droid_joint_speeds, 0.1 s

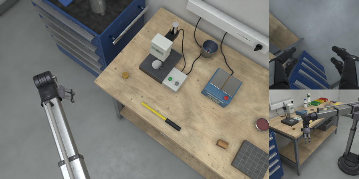R joints 28 183 226 0 -90 -75, 833 -421 973, 0 1 -100, 69 72 1, 99, tips 18 -58 147, 18 57 146, -18 57 146, -18 -57 146. Torso joints 889. Camera 304 -351 2097, 22 -29 -93, -79 -61 0

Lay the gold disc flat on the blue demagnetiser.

[0.25, 0.015, 0.013, -0.06, -0.03, 0.49, 0.21, 0.000, 0.000, 0.000, 0.000, 0.000, 0.000, 0.000, 0.000, 0.000, 0.000, 0.000, 0.000, 0.000]
